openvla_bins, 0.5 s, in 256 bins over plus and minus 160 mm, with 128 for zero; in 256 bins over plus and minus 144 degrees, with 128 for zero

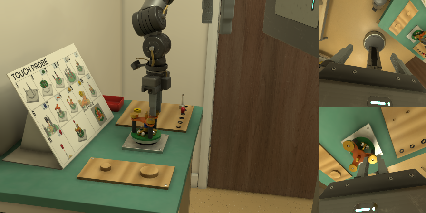R -15 12 1417, -3 94 34, 42 -30 86, 24. L 110 -166 871, -3 94 34, -18 -34 92, 110. Camera 592, 3 -94 -34

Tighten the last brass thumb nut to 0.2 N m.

128 128 128 126 179 147 33 128 128 128 128 128 128 255
